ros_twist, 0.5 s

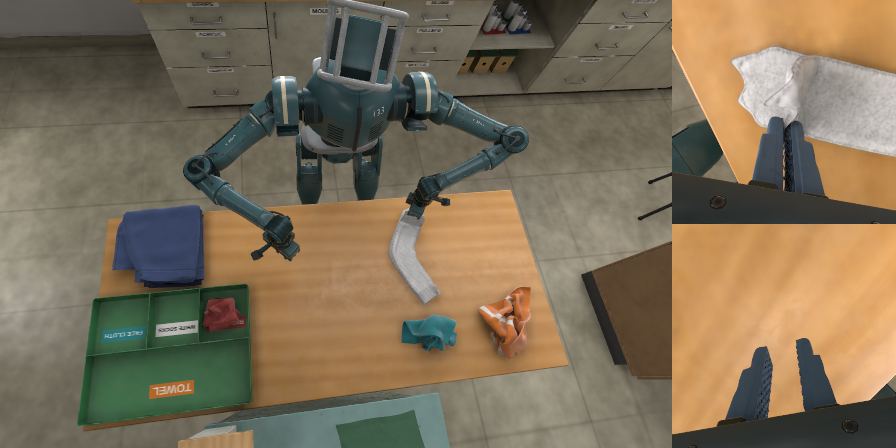R 445 -258 162, 0 0 -100, -71 -71 0, 22. L 295 237 66, -5 2 -100, 87 -49 -5, 4. Base. Camera 828 -223 1323, -37 12 -92, 12 99 8

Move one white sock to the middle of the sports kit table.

right_twist: {linear: {x: 0.000, y: 0.000, z: 0.000}, angular: {x: 0.00, y: 0.00, z: 0.00}}
right_gripper: {position: 0.022}
left_twist: {linear: {x: 0.083, y: -0.043, z: 0.017}, angular: {x: 0.16, y: 0.28, z: 0.01}}
left_gripper: {position: 0.006}
cmd_vel: {linear: {x: 0.000, y: 0.000}, angular: {z: 0.000}}
